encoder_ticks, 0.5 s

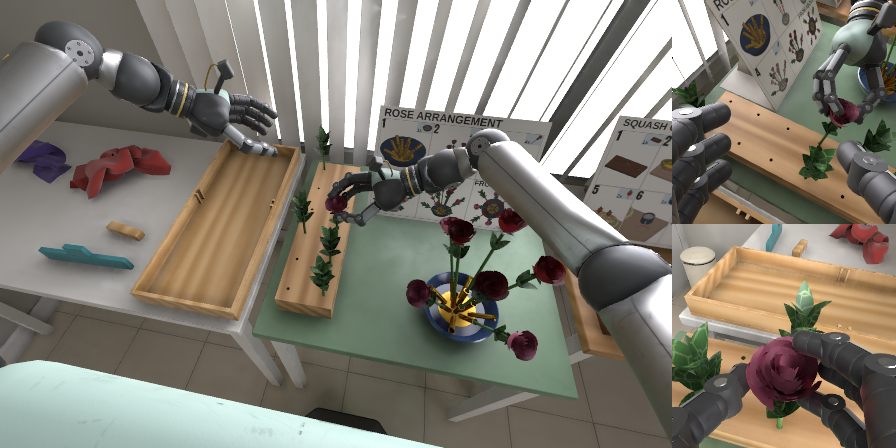R joints 58 18 -59 63 -66 22 105, 577 90 200, -16 87 -46, 96 25 15, 43, tips 0 -29 145, 23 15 146, 0 32 147, -23 15 146. L joints 59 62 -45 92 -66 21 143, 619 249 332, 31 -74 -59, -92 -40 1, 74, tips 0 47 145, 23 -45 147, 0 -45 147, -23 -45 146. Torso joints 780. Base. Camera 129 16 738, 59 11 -80, 18 -98 0
2712,2250,1377,2770,1292,2298,3238,43,0,-29,145,23,15,146,0,32,147,-23,15,146,2714,2752,1533,3096,1302,2292,3676,74,0,47,145,23,-45,147,0,-45,147,-23,-45,146,780,0,0,2048

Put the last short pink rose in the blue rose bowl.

2731,2264,1412,2827,1265,2280,3294,28,0,-21,142,23,11,145,0,26,146,-23,10,145,2714,2752,1534,3096,1302,2292,3676,74,0,47,145,23,-45,147,0,-45,147,-23,-45,146,780,0,0,2048
